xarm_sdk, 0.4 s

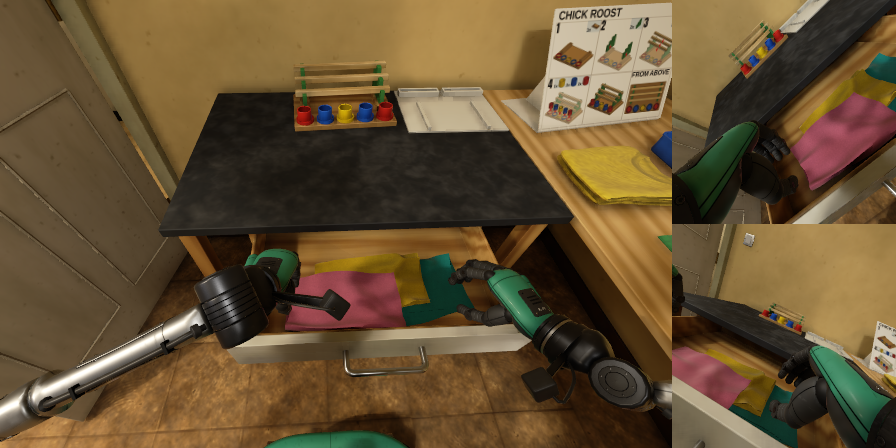R 370 -239 806, 42 36 -83, 87 9 49, 33, tips 15 22 124, 21 71 125, 4 71 125, -12 71 121, -27 74 109. L 381 60 814, 3 -1 -100, -99 12 -3, 32, tips 15 -23 124, 21 -70 126, 4 -70 125, -12 -70 121, -27 -73 109. Base. Head -3 42. Camera 142 -4 1281, 64 -4 -76, -5 -100 1
right.set_servo_cartesian([369.5, -239.3, 806.3, 149.7, -16.1, 105.4])
right.set_gripper_position(295)
right.move_thumb(15.1, 22.5, 124.2)
right.move_index(21.0, 70.8, 125.3)
right.move_middle(4.1, 70.8, 125.4)
right.move_ring(-12.1, 71.0, 121.1)
right.move_little(-27.4, 73.6, 109.2)
left.set_servo_cartesian([380.9, 60.4, 813.5, -178.3, -0.2, -97.0])
left.set_gripper_position(281)
left.move_thumb(15.0, -23.3, 124.2)
left.move_index(21.1, -70.4, 125.6)
left.move_middle(3.9, -69.8, 125.2)
left.move_ring(-12.2, -70.2, 121.2)
left.move_little(-27.4, -72.6, 109.1)
base.move(0.0, 0.0, 0.0)
head.move(-3.0, 42.0)

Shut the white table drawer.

right.set_servo_cartesian([311.2, -248.4, 804.9, 135.0, -13.5, 109.5])
right.set_gripper_position(296)
right.move_thumb(14.9, 22.2, 125.0)
right.move_index(21.0, 70.9, 125.0)
right.move_middle(4.2, 71.6, 125.0)
right.move_little(-27.4, 73.6, 109.1)
left.set_servo_cartesian([380.8, 60.7, 813.8, -178.3, -0.2, -97.0])
left.move_thumb(15.0, -23.4, 124.3)
left.move_index(21.1, -70.3, 125.6)
left.move_middle(4.5, -70.4, 125.8)
left.move_ring(-12.2, -70.3, 121.2)
base.move(0.0, 0.1, 0.0)
